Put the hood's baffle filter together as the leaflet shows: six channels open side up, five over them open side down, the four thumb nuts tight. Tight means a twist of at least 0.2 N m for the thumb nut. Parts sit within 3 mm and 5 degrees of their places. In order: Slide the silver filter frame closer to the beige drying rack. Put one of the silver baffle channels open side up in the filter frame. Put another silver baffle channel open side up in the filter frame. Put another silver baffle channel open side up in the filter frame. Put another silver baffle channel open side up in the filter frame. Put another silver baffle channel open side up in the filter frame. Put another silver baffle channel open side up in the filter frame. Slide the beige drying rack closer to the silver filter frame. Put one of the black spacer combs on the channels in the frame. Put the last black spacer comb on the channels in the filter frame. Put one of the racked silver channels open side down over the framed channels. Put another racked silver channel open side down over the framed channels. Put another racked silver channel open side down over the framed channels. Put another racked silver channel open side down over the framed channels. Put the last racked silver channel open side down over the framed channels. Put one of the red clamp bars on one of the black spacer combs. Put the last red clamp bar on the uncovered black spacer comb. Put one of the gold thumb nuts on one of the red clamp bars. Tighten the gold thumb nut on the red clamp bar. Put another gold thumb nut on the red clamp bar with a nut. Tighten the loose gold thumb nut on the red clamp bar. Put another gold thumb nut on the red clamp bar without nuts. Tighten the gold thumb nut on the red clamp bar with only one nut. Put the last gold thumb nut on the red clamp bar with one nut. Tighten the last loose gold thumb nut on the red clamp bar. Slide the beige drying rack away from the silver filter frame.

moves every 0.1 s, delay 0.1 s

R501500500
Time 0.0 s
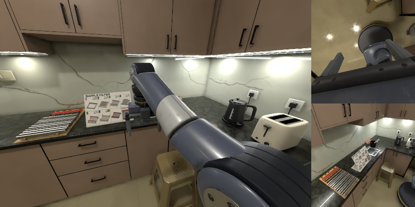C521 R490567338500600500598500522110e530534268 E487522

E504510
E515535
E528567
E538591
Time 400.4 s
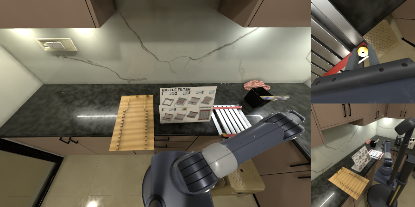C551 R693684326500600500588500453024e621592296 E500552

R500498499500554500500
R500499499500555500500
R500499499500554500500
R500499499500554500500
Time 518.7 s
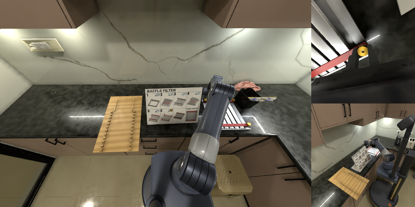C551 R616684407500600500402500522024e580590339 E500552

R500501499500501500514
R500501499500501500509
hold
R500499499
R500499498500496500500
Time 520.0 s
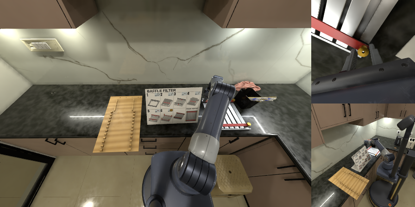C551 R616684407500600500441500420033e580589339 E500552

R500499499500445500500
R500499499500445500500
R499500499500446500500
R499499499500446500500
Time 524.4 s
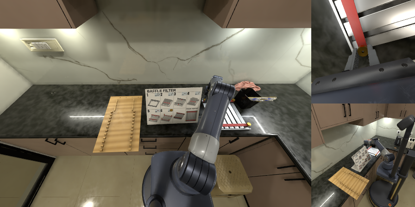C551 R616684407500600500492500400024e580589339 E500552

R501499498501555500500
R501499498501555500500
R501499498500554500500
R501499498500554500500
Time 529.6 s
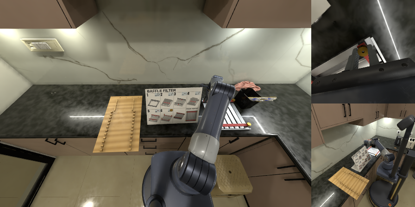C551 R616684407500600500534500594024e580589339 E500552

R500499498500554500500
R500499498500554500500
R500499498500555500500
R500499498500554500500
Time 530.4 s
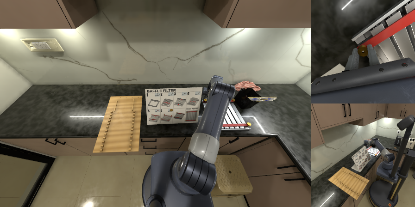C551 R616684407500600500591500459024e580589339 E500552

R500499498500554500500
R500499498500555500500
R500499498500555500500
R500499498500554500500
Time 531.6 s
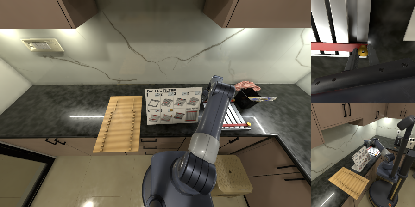C551 R616684407500600500403500474024e580589339 E500552

R500499499500543500500
R500498499500520500500
hold
hold
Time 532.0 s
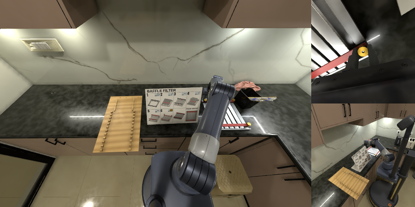C551 R616684407500600500403500523024e580589339 E500552

R500498499500500500515
R500498499500500500509
hold
hold
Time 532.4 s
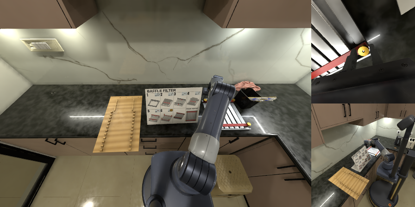C551 R616684407500600500403500523033e580589339 E500552

R499500499500496500500
R499500499500477500500
R500500499500457500500
R500500499500447500500
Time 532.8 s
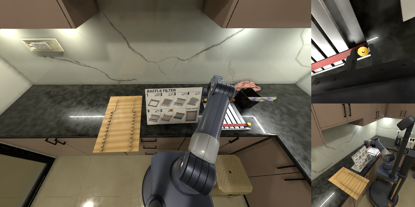C551 R616684407500600500400500500033e580589339 E500552

R500499499500445500500
R500498499500446500500
R500498499501446500500
R500499499501446500500
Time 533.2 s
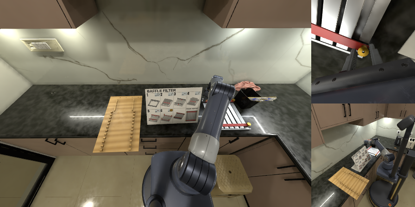C551 R616684407500600500425500434033e580589339 E500552

R500499499500445500500
R499499500500445500500
R499499499500446500500
R499499499500446500500
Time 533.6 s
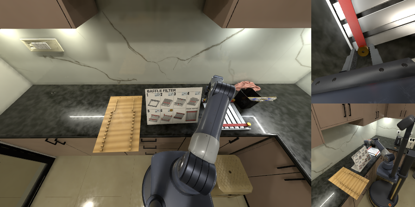C551 R616684407500600500508500400033e580589339 E500552

R500499499500446500500
R500500499500445500500
R500500499500445499500
R499499499500446499500
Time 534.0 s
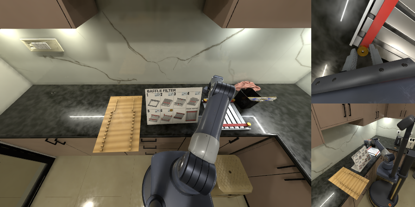C551 R616684407500600500578500438033e580589339 E500552

R499499499500446500500
R500499499500446500500
R500499499500445500500
R499499499500446500500
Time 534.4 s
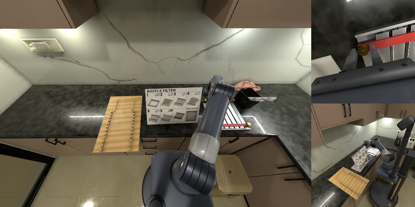C551 R616684407500600500600500505033e580589339 E500552

R500499499500447500500
R500499499500447500500
R500499499500446500500
R500500499500446500500
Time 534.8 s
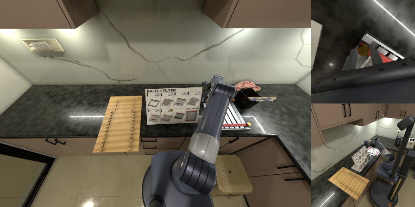C551 R616684407500600500556500583033e580589339 E500552

R500499500500446500500
R499499500501446499500
R499499500501445499500
R500499499500446500500
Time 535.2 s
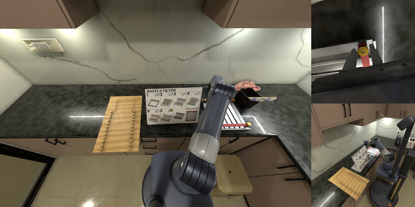C551 R616684407500600501477500597033e580589339 E500552

R500499499500450500500
R500499498500470500500
R499499499500493500467
R500499499500521500500
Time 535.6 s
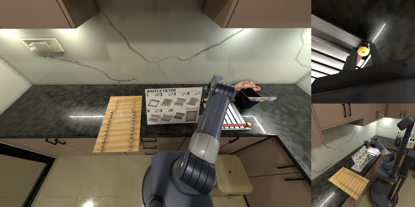C551 R616684407500600500428500569033e580589339 E500552

R500499499500543500500
R500499499500552500500
R500499499500554500500
R500499499500555500500
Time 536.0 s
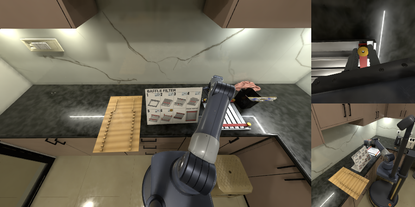C551 R616684407500600500483500599025e580589339 E500552

R500499499500554500500
R499499498500554500500
R499499498500554500500
R499499499500555500500
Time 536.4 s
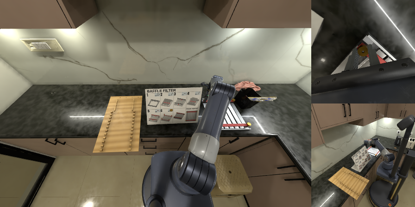C551 R616684407500600500552500586025e580589339 E500552

R500499499500554500500
R500499499500554500500
R500498499500555500500
R500499499500554500500
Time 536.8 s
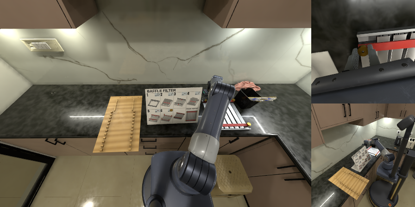C551 R616684407500600500600500510025e580589339 E500552

R499499499501554500500
R499499499501554500500
R500499499500555500500
R500499499500554500500
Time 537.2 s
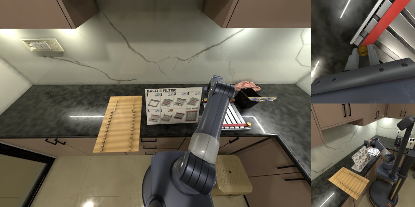C551 R616684407500600500575500434024e580589339 E500552

R500499499500555500500
R500499499500554500500
R500498499500553500500
R500498499501554500500
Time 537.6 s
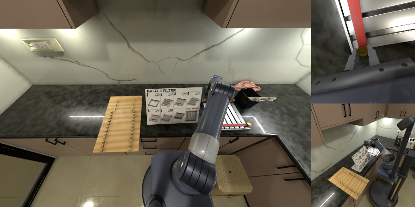C551 R616684407500600500502500400024e580589339 E500552

R500498499501554500500
R500498498501555500500
R500498498501555500500
R500498499500554500500
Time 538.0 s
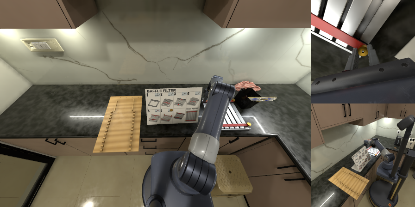C551 R616684406500600500428500431024e580589339 E500552

R500498499500554500500
R500499499500554500500
R500499499500550500500
R500499499500531500500
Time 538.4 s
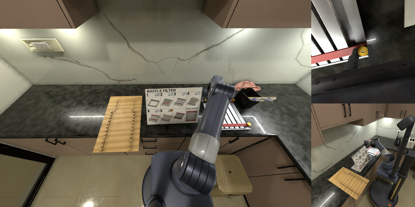C551 R616684407500600500400500505024e580589339 E500552

R500499499500510500500
hold
hold
R500499499500500500514
R500499499500500500509
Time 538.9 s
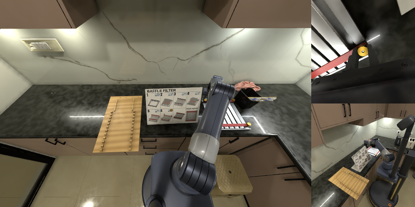C551 R616684407500600500403500523024e580589339 E500552

hold
R499499499
R499499499500488500500
R499499499500466500500
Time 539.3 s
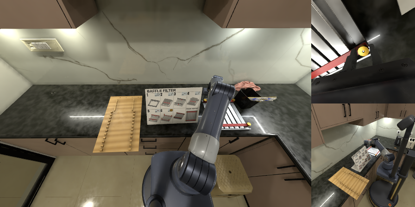C551 R616684407500600500403500523033e580589339 E500552

R500499499500451500500
R500499499500446500500
R500499499500445500500
R500499499500446500500
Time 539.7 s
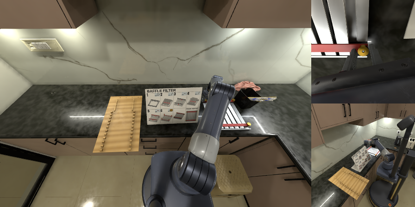C551 R616684407500600500409500459033e580589339 E500552

R499499499500446500500
R499499499500446500500
R500499499500446500500
R500499499500446500500
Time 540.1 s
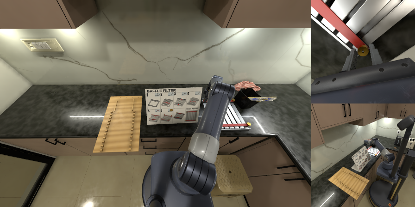C551 R616684407500600500467500405033e580589339 E500552

R500499499500446500500
R500499499500445500500
R500499499500447500500
R500499499500446500500
